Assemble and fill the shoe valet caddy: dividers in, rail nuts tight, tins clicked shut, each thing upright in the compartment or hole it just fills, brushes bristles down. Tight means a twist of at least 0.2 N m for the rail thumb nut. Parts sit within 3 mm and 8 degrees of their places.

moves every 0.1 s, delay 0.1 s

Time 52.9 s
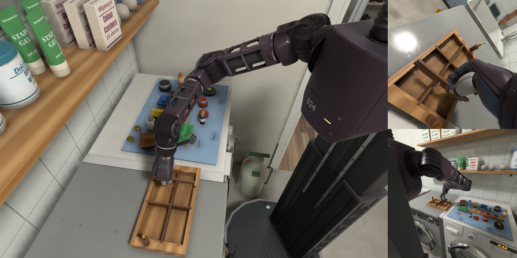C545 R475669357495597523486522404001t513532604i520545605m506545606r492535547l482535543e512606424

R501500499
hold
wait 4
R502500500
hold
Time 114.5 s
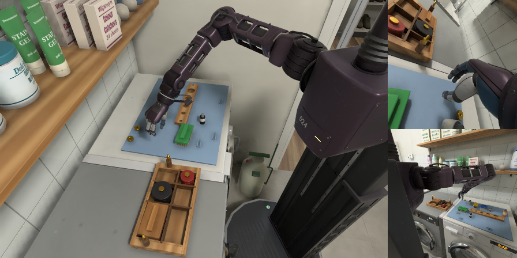C545 R462662408487599504440495420030t513518605i520560606m505560605r491534556l482533550e525583457

R498497539503483501500
R497496545503481502500
R497497547502480502500
R497499548502480502500
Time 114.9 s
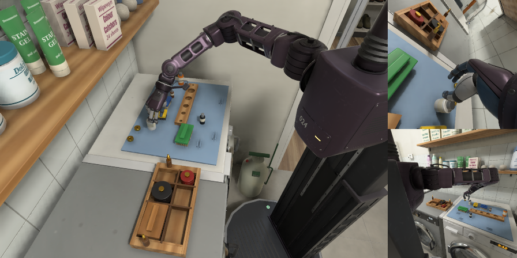C545 R460661422485599504457497410030t513518605i520560606m505560605r491534556l482533550e530588461

R497502546502481502500
R498505541502484502500
R500511526502489501500
R502514513502494500500
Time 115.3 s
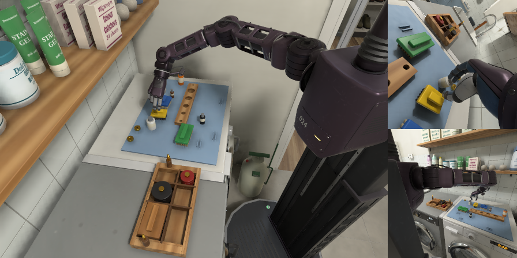C545 R459661444481598501486498401030t513518605i520560606m505560605r491534556l482533550e528591458

R502511504
R502506500
hold
R501500499
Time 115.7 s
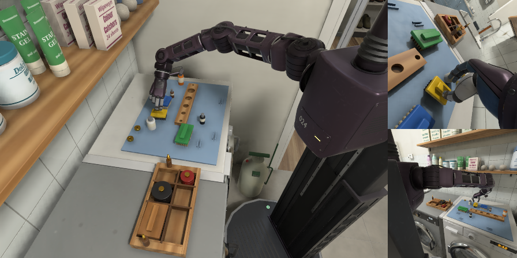C545 R459666448481598501491499400030t513518605i520560606m505560605r491534556l482533550e525595456

hold
hold
R501507499t500499500i500501500m500502500e499509497
R501514499e499516495
R501516499
